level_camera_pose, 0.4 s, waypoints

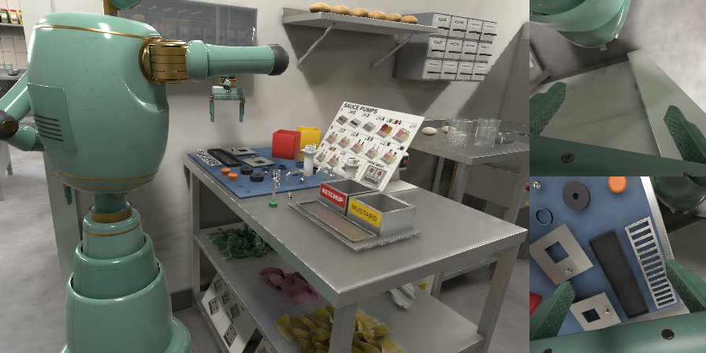R -135 232 1380, 0 100 0, -95 0 -31, 102. L -661 561 1270, -1 100 2, -100 -1 1, 110. Base. Camera 1271, 2 32 95, 100 -5 0
R466558595500600500405500469102 L335640567499600502400499501110 B500500500

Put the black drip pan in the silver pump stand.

R466569595500600500412500453102 L335640567500600502400500501110 B500500501
